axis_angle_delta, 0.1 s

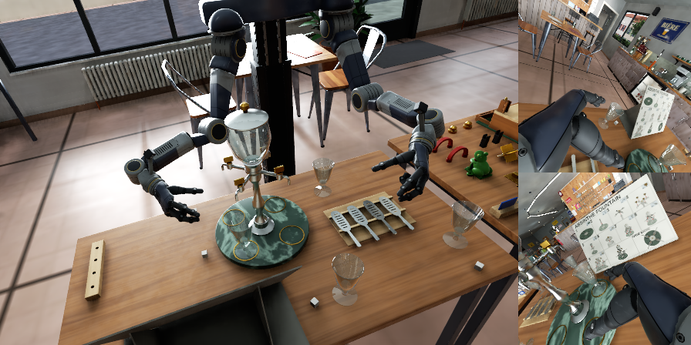R 473 -455 132, 24 90 -37, 97 -26 0, 96, tips 15 -10 124, 24 105 125, 6 104 126, -10 40 66, -21 39 59. L 701 37 223, -3 -93 -37, -100 4 0, 96, tips 15 12 123, 24 -105 125, 6 -107 125, -10 -40 66, -21 -39 60. Base. Camera 1217 -420 765, -78 18 -61, 30 95 -10

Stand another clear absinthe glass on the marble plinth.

right position: 0.0 0.0 0.0; thumb: 0.0 0.0 0.0; index: 0.0 0.1 0.0; middle: 0.0 0.0 0.0; ring: 0.0 0.0 0.0; little: 0.1 0.0 0.0
left position: 1.3 0.0 0.0; rotation: 0.35 -0.06 0.94 0.2; thumb: 0.0 0.0 0.0; index: -0.1 -0.1 0.0; middle: 0.0 0.0 0.0; ring: 0.0 0.0 0.0; little: 0.0 0.0 0.0
base: -1.1 0.0 0.0
